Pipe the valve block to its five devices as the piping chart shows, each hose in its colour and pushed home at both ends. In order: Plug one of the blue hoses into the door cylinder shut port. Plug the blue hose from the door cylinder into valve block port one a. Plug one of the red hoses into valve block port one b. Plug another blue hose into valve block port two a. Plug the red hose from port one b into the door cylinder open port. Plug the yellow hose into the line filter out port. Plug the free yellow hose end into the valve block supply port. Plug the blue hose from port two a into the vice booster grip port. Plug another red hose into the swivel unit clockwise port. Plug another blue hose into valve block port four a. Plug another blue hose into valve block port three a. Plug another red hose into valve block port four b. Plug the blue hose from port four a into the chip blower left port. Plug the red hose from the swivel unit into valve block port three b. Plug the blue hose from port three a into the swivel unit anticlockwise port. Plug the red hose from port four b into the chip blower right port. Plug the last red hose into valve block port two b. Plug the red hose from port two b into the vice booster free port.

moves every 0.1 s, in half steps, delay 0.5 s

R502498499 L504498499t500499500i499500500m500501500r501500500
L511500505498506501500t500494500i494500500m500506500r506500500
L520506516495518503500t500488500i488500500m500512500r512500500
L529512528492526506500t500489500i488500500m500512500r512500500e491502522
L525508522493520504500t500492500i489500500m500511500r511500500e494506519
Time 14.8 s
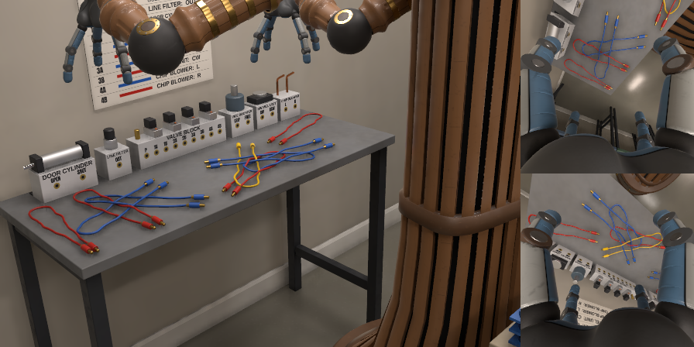C524 R516611733500600500415500448196t500390679i609500679m500609679r391500679e554580644 L406597644500600500586500552196t500610679i610500679m500390679r390500679e452566559

Lt500495500i489500500m500511500r511500500
L502498499500502500500t500495500i489500500m500511500r511500500
Lt500494500i489500500m500511500r511500500
Lt500492500i489500500m500511500r511500500
Lt500492500i489500500m500511500r511500500
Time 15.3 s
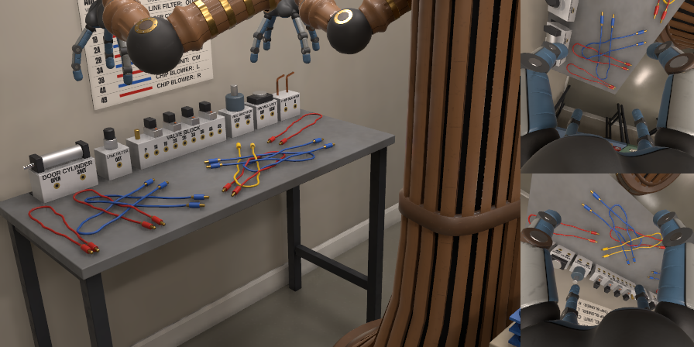C524 R516611733500600500415500448196t500390679i609500679m500609679r391500679e554580644 L410599648497600496592504540174t500597679i596500679m500403679r404500679e451566561

Lt500491500i488500500m500512500r512500500
L506496500t500491500i488500500m500512500r512500500
L506496500t500491500i488500500m500512500r512500500
R504498499 L506496500t500491500i488500500m500512500r512500500
Lt500491500i488500500m500512500r512500500
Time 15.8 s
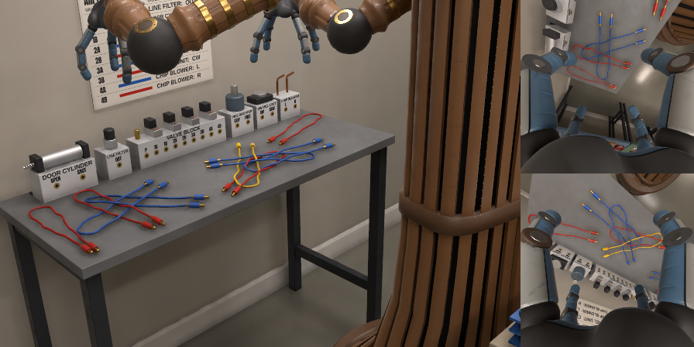C524 R516611732500600500415500448196t500390679i609500679m500609679r391500679e554580644 L410600648497600495593504538143t500585679i578500679m500422679r422500679e450566562

Lt500489500i488500500m500512500r512500500
Lt500488500i487500500m500513500r513500500
Lt500488500i487500500m500513500r513500500
Lt500487500i487500500m500513500r513500500
Lt500487500i487500500m500513500r513500500
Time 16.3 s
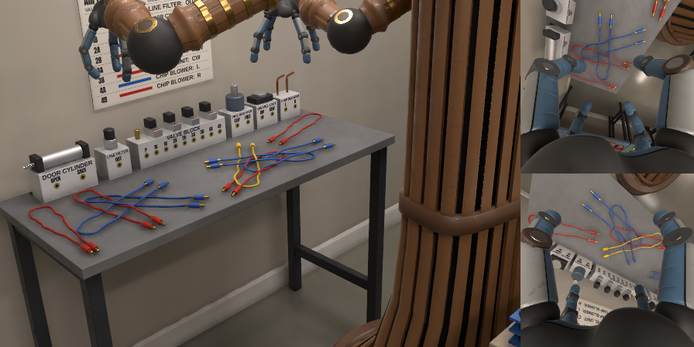C524 R516611733500600500415500448196t500390679i609500679m500609679r391500679e554580644 L411599649497600495593504538114t500572679i561500679m500439679r439500679e450566562

Lt500487500i487500500m500513500r513500500
Lt500487500i487500500m500513500r513500500
Lt500487499i493500499m500506499r507500499
Lt500487499i494500499m500506499r506500499
Lt500495499i496500498m500504498r504500498
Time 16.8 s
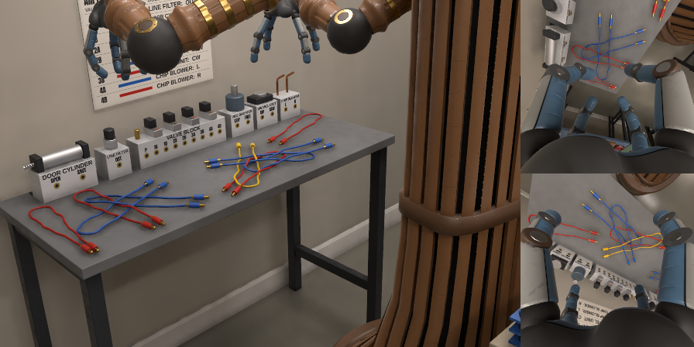C524 R516611733500600500415500448196t500390679i609500679m500609679r391500679e554580644 L411599649497600495593504538075t500552679i542500679m500458679r458500679e450566562

Lt500493496i484500493m500517493r517500493
Lt500497500i499500500m500501500r501500500
Li503500502m500497502
hold
L508500502499504502500t500499499i497500499m500503499r502500499
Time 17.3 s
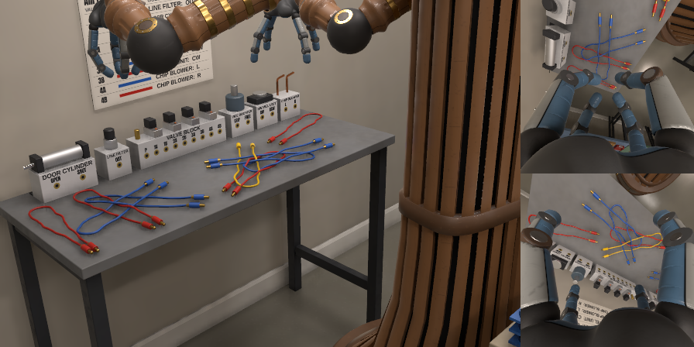C524 R516611733500600500415500448196t500390679i609500679m500609679r391500679e554580644 L411599649497600495593504538040t500531679i528500679m500472679r472500679e450566562

L514504508497510503500t500489495i483500492m500517492r517500492
Lt500500501i499500500m500501500r501500500
Lt500496498i494500497m500506497r506500497
Lt500504503i511500505m500489505r489500505
hold
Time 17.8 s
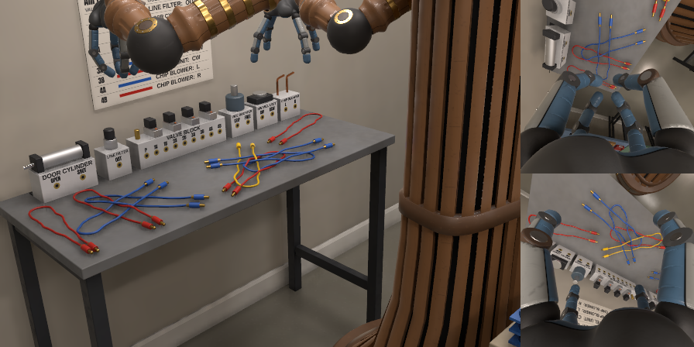C524 R516611733500600500415500448196t500390679i609500679m500609679r391500679e554580644 L411599649497600495593504537034t500528678i525500678m500475678r475500678e450566562

hold
hold
L504498501i501500500m500499500
hold
hold
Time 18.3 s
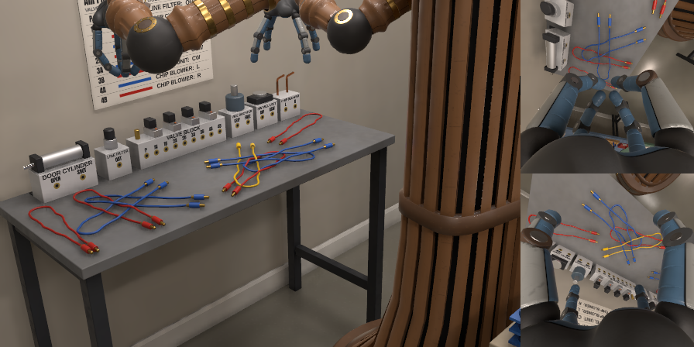C524 R516611733500600500415500448196t500390679i609500679m500609679r391500679e554580644 L412600650496600494594506534026t500524677i521500677m500479677r479500677e450566563

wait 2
L514504508498512501500
L523508515496522505500
L519504514
L509498505499504502500
hold
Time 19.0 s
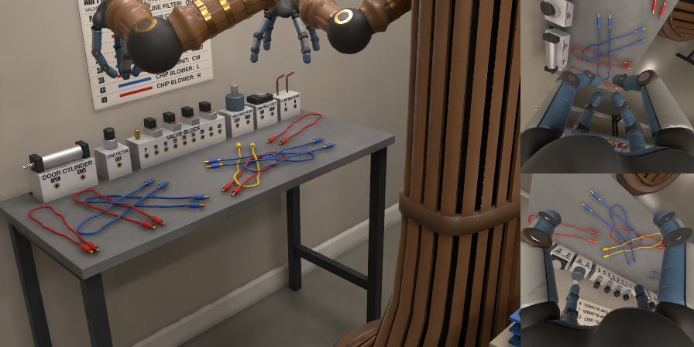C524 R516611733500600500415500448196t500390679i609500679m500609679r391500679e554580644 L412600650496600494594506534033t500526679i526500679m500474679r474500679e450566563

hold
hold
L502498499
hold
hold
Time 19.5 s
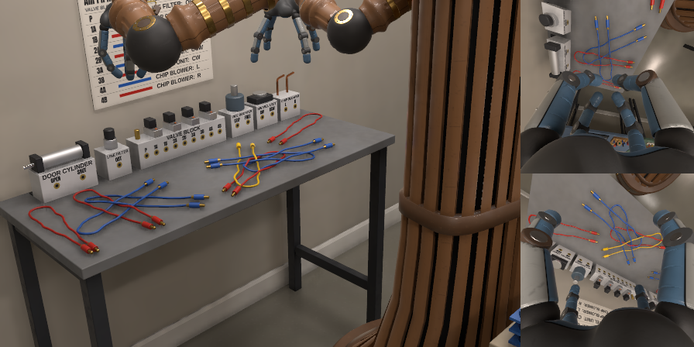C524 R516611733500600500415500448196t500390679i609500679m500609679r391500679e554580644 L415602652493599493597509524033t500526679i526500679m500474679r474500679e450566564

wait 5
R522494511499504502500t500505500i495500500m500495500r505500500e492486498 L505500510498510501500e495506515
R538492520499508502500t500511500i489500500m500489500r511500500e485474495 L507500512497512503500e495506517
R531494516500508500500t500511500i489500500m500489500r511500500e489480497 L506500508
Rt500509500i489500500m500489500r511500500e496492499
Rt500506500i489500500m500489500r511500500
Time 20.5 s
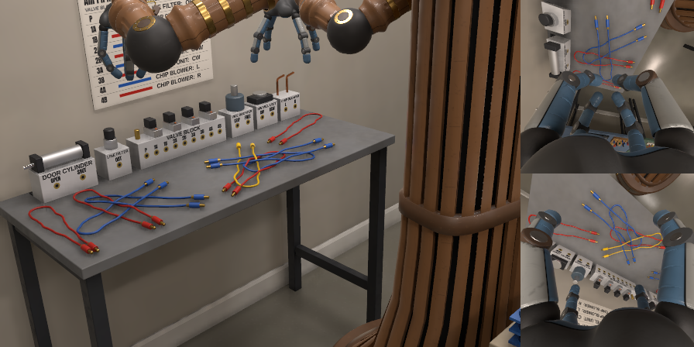C524 R516611733500600500415500448196t500390679i609500679m500609679r391500679e554580644 L415602652493599493597509524033t500526679i526500679m500474679r474500679e450566564

Rt500505500i489500500m500489500r511500500
Rt500506500i489500500m500489500r511500500
Rt500507500i489500500m500489500r511500500
R506498502t500508500i489500500m500489500r511500500
Rt500508500i489500500m500489500r511500500
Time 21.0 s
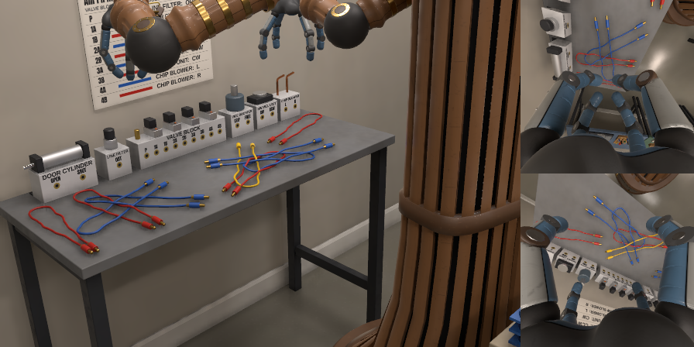C524 R521610736499600500412499452173t500403679i596500679m500596679r404500679e552577643 L415602654491599492598510518033t500526679i526500679m500474679r474500679e449567566

Rt500509500i489500500m500489500r511500500
R504498499t500509500i488500500m500488500r512500500
Rt500509500i488500500m500488500r512500500
Rt500509500i488500500m500488500r512500500
Rt500510500i488500500m500488500r512500500
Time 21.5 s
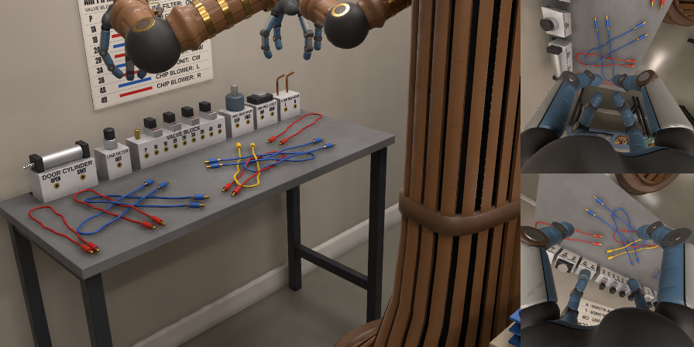C524 R521610736500600500412500452145t500414679i579500679m500579679r421500679e552577643 L415602654491599492598510519033t500526679i526500679m500474679r474500679e449567566

Rt500512500i487500500m500487500r513500500
R502498499t500512500i487500500m500487500r513500500 L508498502499504502500
Rt500513500i487500500m500487500r513500500 L517504512497514503500
Rt500513499i487500499m500487499r513500499 L529510523494526507500e494504519
Rt500513499i487500499m500487499r513500499 L528510525494526507500e496508522
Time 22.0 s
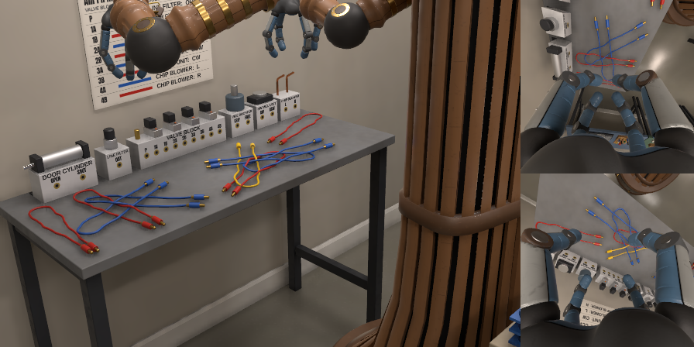C524 R521610736500600500412500452113t500429679i561500679m500561679r439500679e552577643 L415602654491599492598510519033t500526679i526500679m500474679r474500679e449567566

Rt500513500i487500500m500487500r513500500 L517504513
Rt500511500i489500500m500489500r511500500 L506498502498502501500
Rt500512500i495500500m500495500r505500500
Rt500512500i496500500m500496500r504500500
Rt500503498i493500497m500493497r507500497
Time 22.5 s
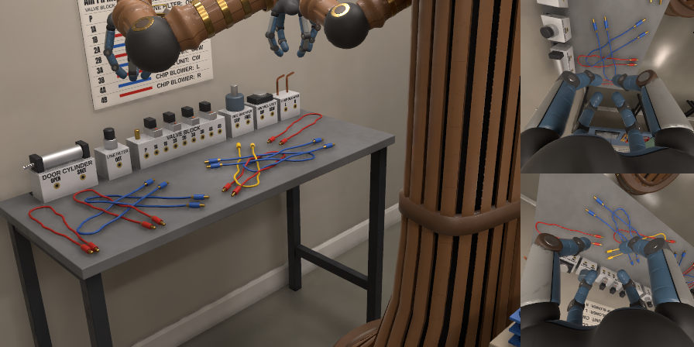C524 R521610736500600500412500452073t500449679i541500679m500541679r459500679e552577643 L418604657488599491599513508033t500526679i526500679m500474679r474500679e449567567

Rt500501500i498500500m500498500r502500500 L504498499
Rt500502500i499500500m500499500r501500500
Rt500511496i487500493m500487493r513500493
Rt500501500i501500500m500501500r499500500
Rt500501500i499500500m500499500r501500500
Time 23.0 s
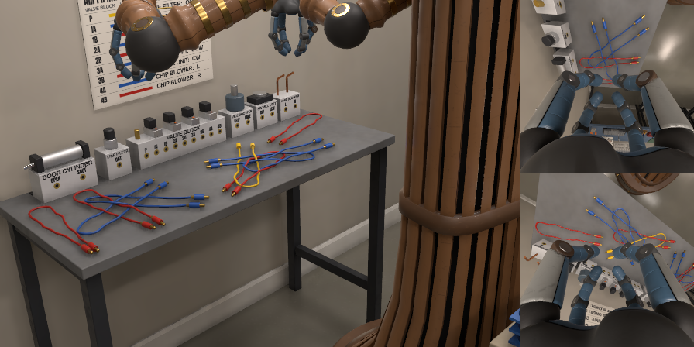C524 R521610736500600500412500452040t500469679i528500679m500528679r472500679e552577643 L419604658485598489599515502033t500526679i526500679m500474679r474500679e448567569

Rt500507497i490500495m500490495r510500495
Rt500500501i505500502m500505502r495500502
hold
hold
L516502511497512503500
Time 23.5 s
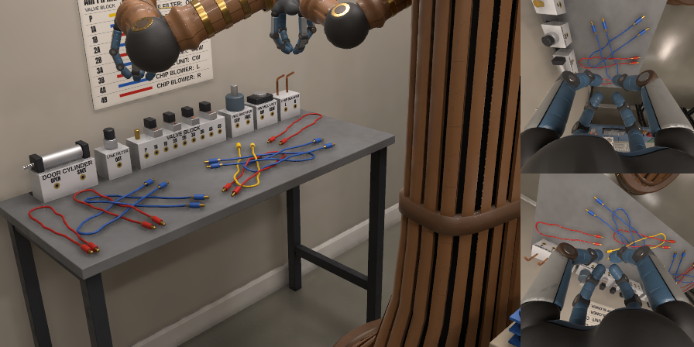C524 R521610736500600500412500452023t500476676i518500675m500518675r482500675e552577643 L419604658486598489599515502033t500526679i526500679m500474679r474500679e448567569

L527508523494524507500e495502515
L538512532492536512500e495506524
L549514540489544516500e494508527
L554514543488548519500e492506533
L555514546490550520500e494506534
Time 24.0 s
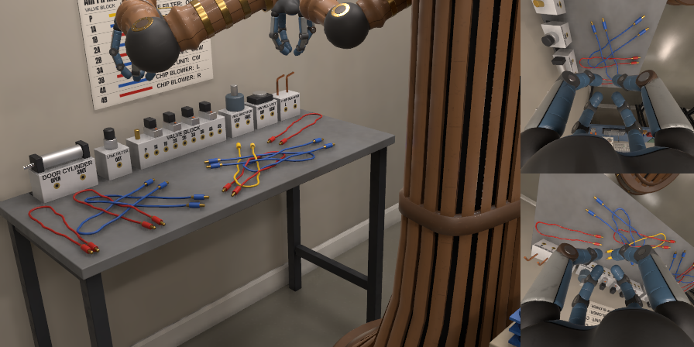C524 R521610736500600500412500452031t500474678i525500678m500525678r475500678e552577643 L419604658486598489599515502033t500526679i526500679m500474679r474500679e448567569

L555514548492550520500e495506530
L556516548494550521500e498512529
L555516546496550520500e512538522
L553516545498550520500e527564514
L554516543502550521500e539574503
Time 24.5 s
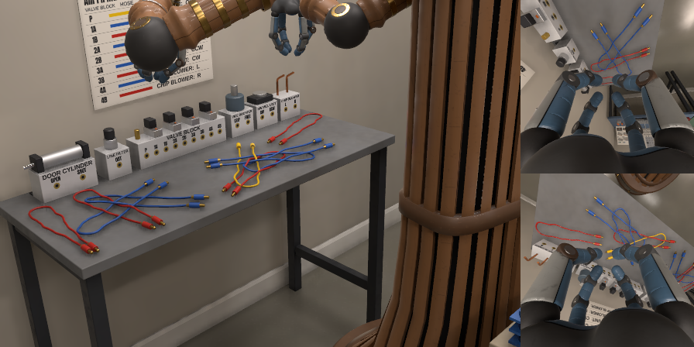C524 R521610736500600500412500452033t500474678i526500679m500526679r474500679e552577643 L429608668470595488591525466033t500526679i526500679m500474679r474500679e447568576

L554518541504550522500e547574491
L554518543506550523500e552572480
L555518546508550521500e559572470
L556518544511550520500e567568458
L554518543513550521500e571560444
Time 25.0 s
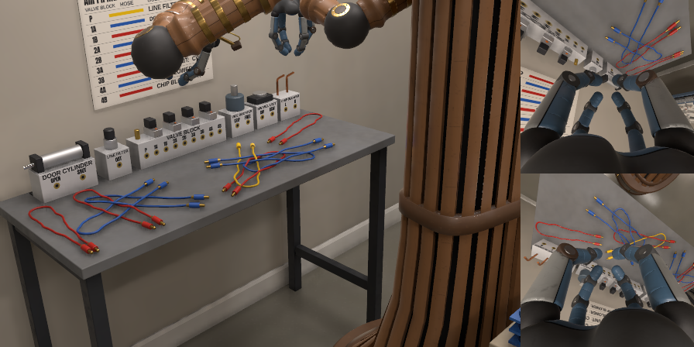C524 R521610736500600500412500452033t500474678i526500679m500526679r474500679e552577643 L442613681449586503558537428033t500526679i526500679m500474679r474500679e449576583

L550516542513550519500e568546435
L544516540514548517500e541514433
L540514535515544513500e515486438
L536512527514536508500e512486445
L528510519511526505500e518496460
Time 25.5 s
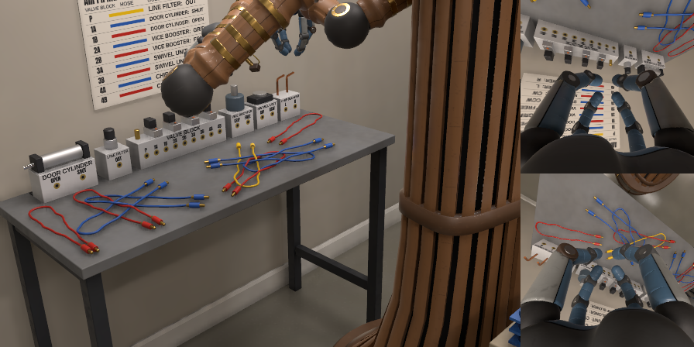C524 R521610736500600500412500452033t500474678i526500679m500526679r474500679e552577643 L456618695442574534510548413033t500526679i526500679m500474679r474500679e463596578

L519508512508518502500e517500470
L508504507504510501500e510498482
L504500501e502498492
hold
hold
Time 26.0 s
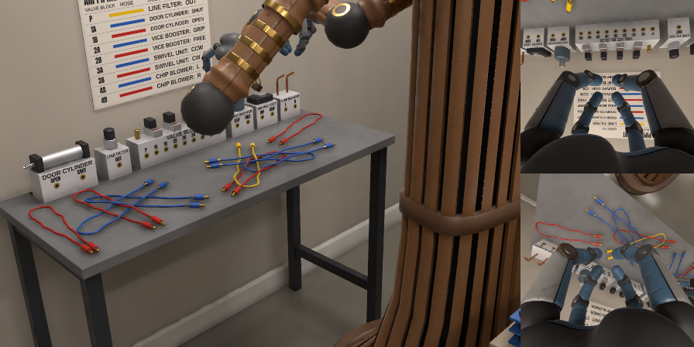C524 R521610736500600500412500452033t500474678i526500679m500526679r474500679e552577643 L468621707452560564468556424033t500526679i526500679m500474679r474500679e473600564

hold
hold
Le511508497
Le534528498
Le551542497
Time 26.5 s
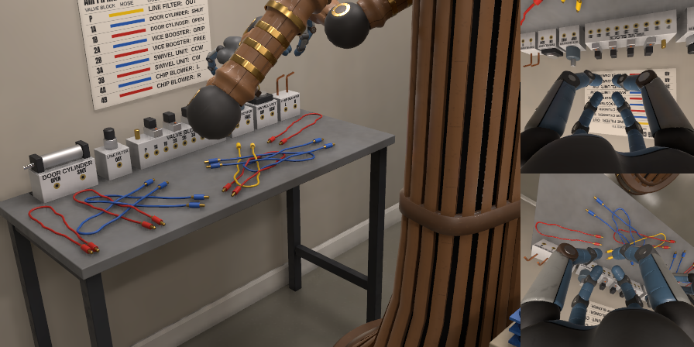C524 R521610736500600500412500452033t500474678i526500679m500526679r474500679e552577643 L471622709457557570461558429033t500526679i526500679m500474679r474500679e476601561

Le557544498
Le556542502
L502498499500500500500e557540505
Le558538507
Le558536509
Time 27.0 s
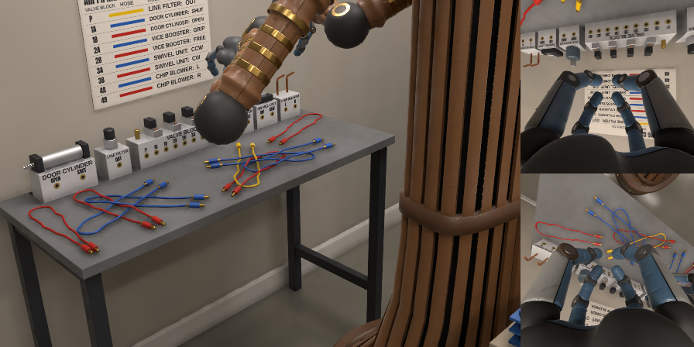C524 R521610736500600500412500452033t500474678i526500679m500526679r474500679e552577643 L470622709457557570461558429033t500526679i526500679m500474679r474500679e480604560

Le557536513
Le556534515
Le556530517
Le555528519
Le554526521
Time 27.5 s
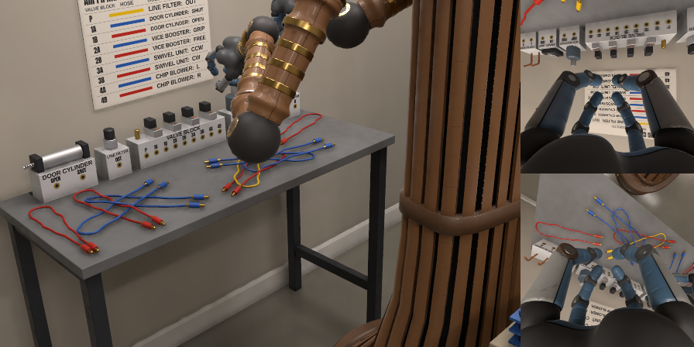C524 R521610736500600500412500452033t500474678i526500679m500526679r474500679e552576643 L470622709458557570461558429033t500526679i526500679m500474679r474500679e496615561

Le552524520
Le550522521
Le547520523
Le545518524
Le543516523
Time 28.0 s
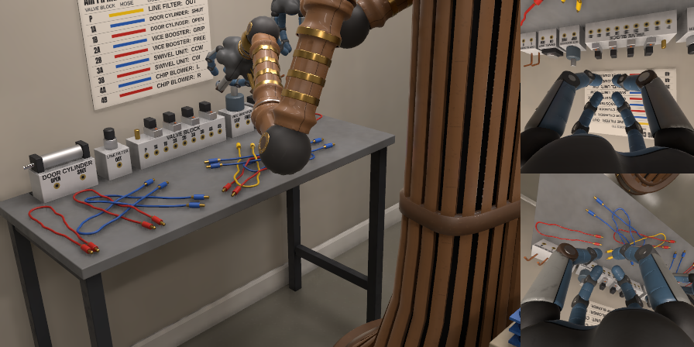C524 R521610736500600500412500452033t500474678i526500679m500526679r474500679e552576643 L470622709457557570461558429033t500526679i526500679m500474679r474500679e511624564

Le541516523
Le539514524
Le537512524
Le533510522
Le531510522
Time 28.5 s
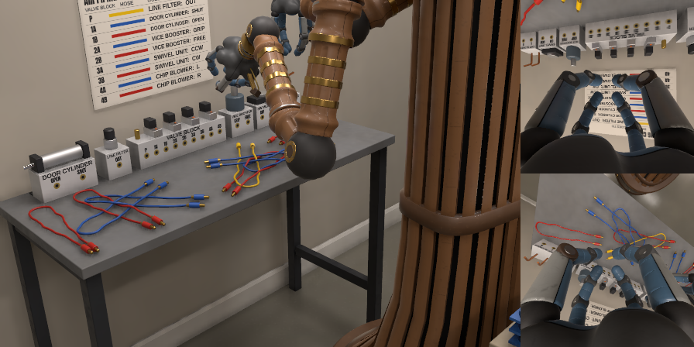C524 R521610736500600500412500452033t500474678i526500679m500526679r474500679e552576643 L470622709458557570461558429033t500526679i526500679m500474679r474500679e525629569

Le531508522
Le529506521
Le527506521
Le523506520
hold
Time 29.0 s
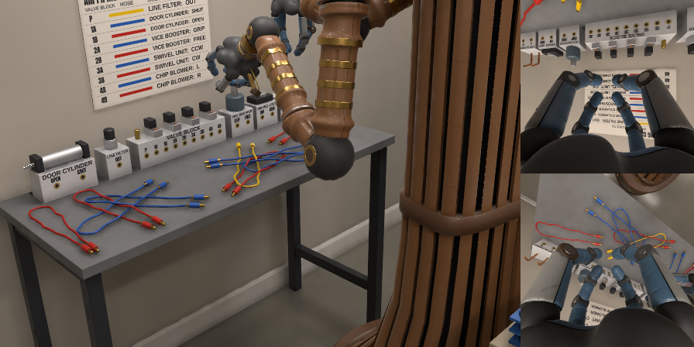C524 R521610736500600500412500452033t500474678i526500679m500526679r474500679e552577643 L470622709457557570461558429033t500526679i526500679m500474679r474500679e535632575

hold
hold
Le506502508
Le515504513
Le518504516
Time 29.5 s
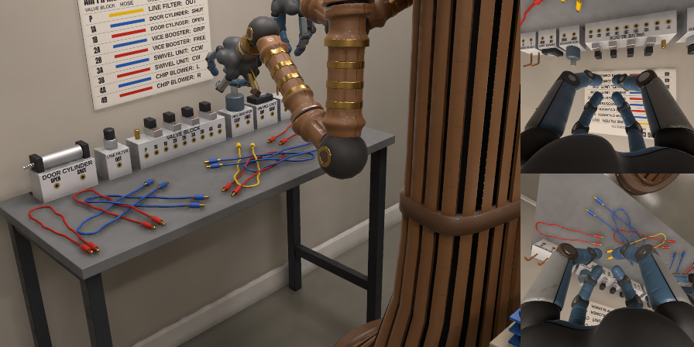C524 R521610736500600500412500452033t500474678i526500679m500526679r474500679e552577643 L470622709457557570461558429033t500526679i526500679m500474679r474500679e542634579

Le518504516
Le518502516
Le518502516
Le516502515
Le516504517
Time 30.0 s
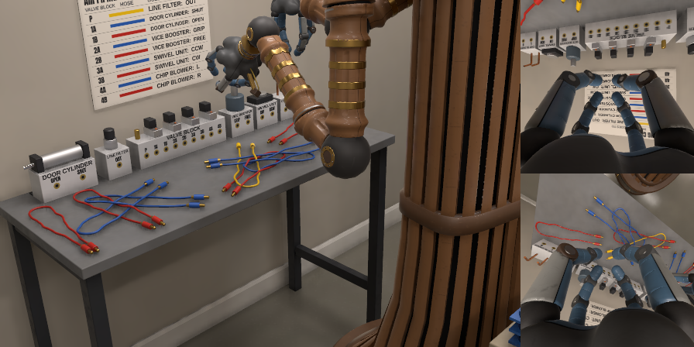C524 R521610736500600500412500452033t500474678i526500679m500526679r474500679e552577643 L470622709457557570461558429033t500526679i526500679m500474679r474500679e544634581

hold
Le514502515
Le518502518
Le516502517
Le514500515
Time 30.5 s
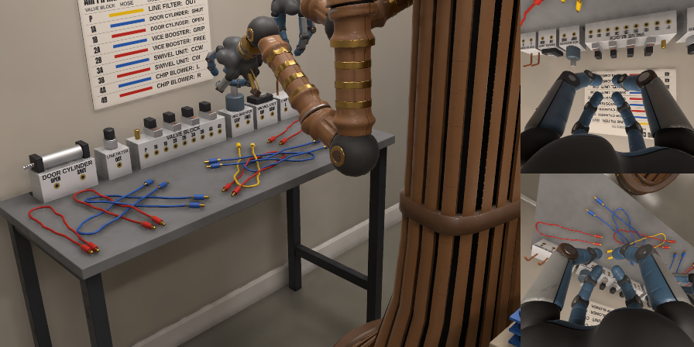C524 R521610736500600500412500452033t500474678i526500679m500526679r474500679e552576643 L470622709457557570461558429033t500526679i526500679m500474679r474500679e550635584

Le512500514
Le512500514
Le512502514
Le512500514
Le512500514
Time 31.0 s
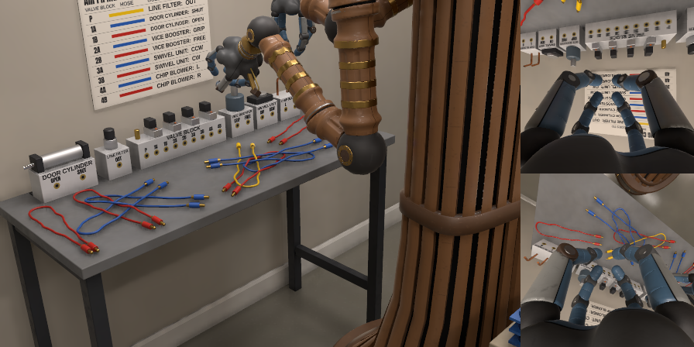C524 R521610736500600500412500452033t500474678i526500679m500526679r474500679e552577643 L470622709457557570461558429033t500526679i526500679m500474679r474500679e554635587

Le512500514
Le512500516
Le512500516
Le512500516
Le512500516
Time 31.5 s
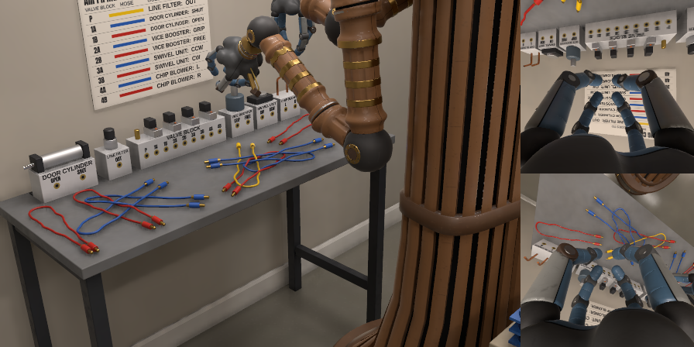C524 R521610736500600500412500452033t500474678i526500679m500526679r474500679e552577643 L470622709457557570461558429033t500526679i526500679m500474679r474500679e558635591

Le512500516
Le512498516
Le512498516
Le512498516
Le512500516
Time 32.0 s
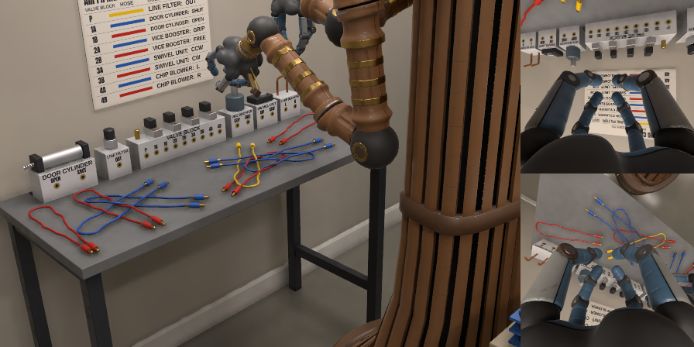C524 R521610736500600500412500452033t500474678i526500679m500526679r474500679e552577643 L470622709457557570461558429033t500526679i526500679m500474679r474500679e562635594

Le514498517
Le514498517
Le513498519
Le515498519
Le515496519
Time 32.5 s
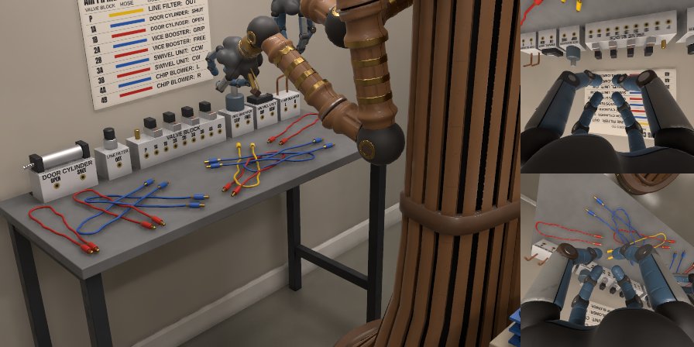C524 R521610736500600500412500452033t500474678i526500679m500526679r474500679e552577643 L470622709457557570461558429033t500526679i526500679m500474679r474500679e566635598

Le515496519
Le516496522
Le516496524
Le516494524
L499496502e510496524
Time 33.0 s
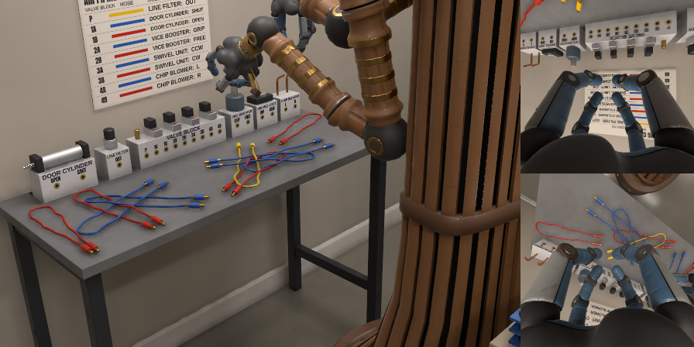C524 R521610736500600500412500452033t500474678i526500679m500526679r474500679e552577643 L470622709457557570461558429033t500526679i526500679m500474679r474500679e571634603

L484492512502506501500e470508518
L464484523503512503500e424518510
L446474534503516503500e387520514
L435468543504518501500e362516513
L433470542504520501500e352510497
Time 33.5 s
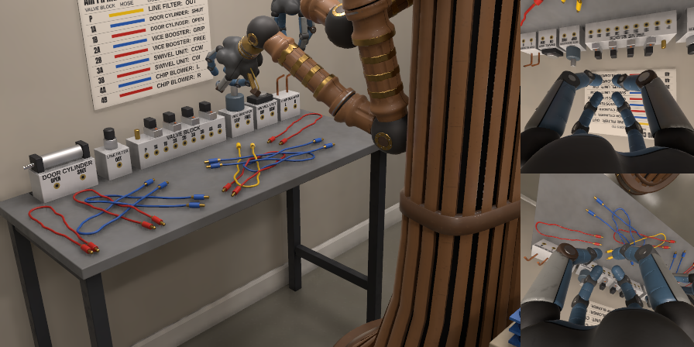C524 R521610736500600500412500452033t500474678i526500679m500526679r474500679e552577643 L470622709458557570461558429033t500526679i526500679m500474679r474500679e576633609

L440472538506520502500
L445472536506518502500
L454470534502520501500
L462468530499522498500e359470483
L467466528495524494500
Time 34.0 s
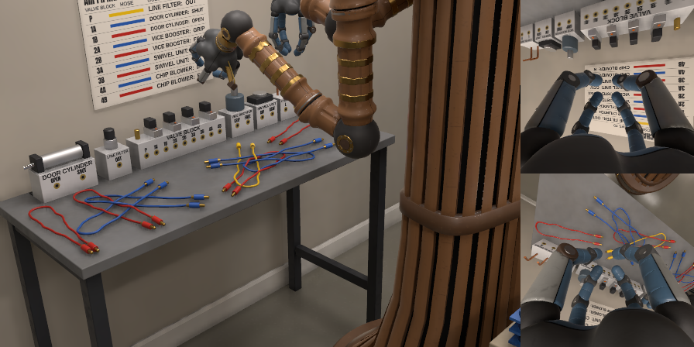C524 R521610736500600500412500452033t500474678i526500679m500526679r474500679e552576643 L457616718466555576451559436033t500526679i526500679m500474679r474500679e554636613

L473466527494526492500
L492464519487530488500
L514462508479534481500
L526460497473532479500
L539460482463524478500
